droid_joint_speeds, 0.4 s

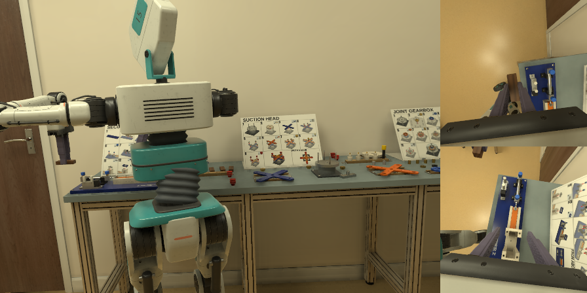R joints 90 14 -85 110 -98 74 -154, 371 100 162, 12 37 -92, 95 -31 0, 76. L joints 80 93 -70 126 -84 98 -74, 312 404 168, 0 1 -100, 95 -31 0, 24. Torso joints 371. Base. Camera -1137 151 434, 94 -28 -18, -30 -95 -5

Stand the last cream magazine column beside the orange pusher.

[0.03, 0.06, 0.01, 0.00, 0.04, 0.06, 0.05, 0.68, 0.00, -0.07, 0.01, 0.04, 0.00, 0.01, 0.10, 1.00, 0.000, 0.000, 0.000, 0.000]
